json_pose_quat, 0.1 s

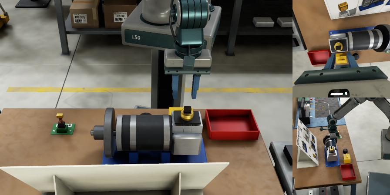R 585 202 211, 0 0 -100, 28 -96 0, 38. Camera 1317 315 741, -77 -23 -60, -29 96 0
{"arm": {"position": [0.585, 0.202, 0.211], "rotation": [0.001, -0.990, -0.141, 0.000], "gripper": 0.038}}

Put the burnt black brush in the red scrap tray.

{"arm": {"position": [0.594, 0.216, 0.201], "rotation": [0.001, -0.990, -0.141, -0.001]}}
